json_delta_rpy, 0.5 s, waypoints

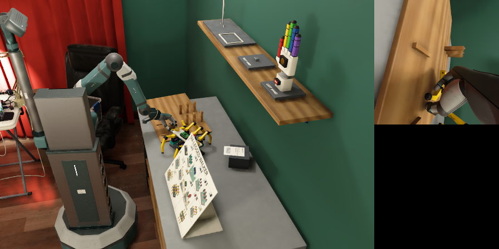R 137 -566 23, -42 -55 -72, 79 -61 0, 21, tips 15 22 124, 15 73 126, 6 43 74. Base. Camera -1552 -529 1258, 81 -6 -58, -7 -100 0

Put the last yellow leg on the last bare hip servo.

{"arm": {"position": {"x": -0.4, "y": 0.1, "z": -1.0}, "rotation": {"roll": 0.1, "pitch": 0.0, "yaw": 0.1}, "grip": 0.10, "thumb": {"thumb_x": 0.7, "thumb_y": 6.6, "thumb_z": 0.1}, "index": {"index_x": 0.8, "index_y": -10.5, "index_z": 0.0}, "middle": {"middle_x": 0.0, "middle_y": 0.0, "middle_z": 0.1}}, "base": {"forward": 0.1, "left": 0.0, "turn_left": 0.0}}
